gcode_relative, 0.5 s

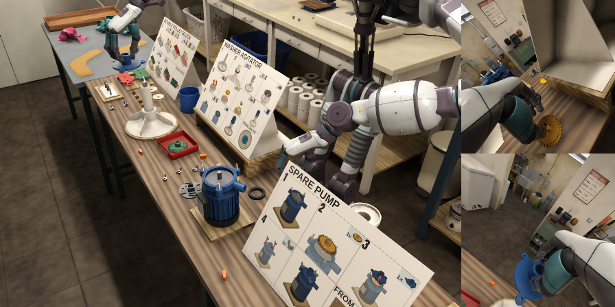R 785 -379 358, 7 0 -100, 100 0 7, 23, tips 22 36 153, 34 80 155, 9 80 154. L 507 207 67, 6 -3 -100, -86 50 -7, 29, tips 22 -33 154, 34 -82 155, 9 -83 154. Base. Camera 1249 901 879, -47 -66 -59, -81 59 -2

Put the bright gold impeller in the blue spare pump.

T1 G91 G1 X0.0 Y0.0 Z0.0 A0.0 B0.0 C0.0 S7.8
T2 G91 G1 X0.5 Y3.4 Z-35.7 A0.0 B0.0 C-2.1 S28.9
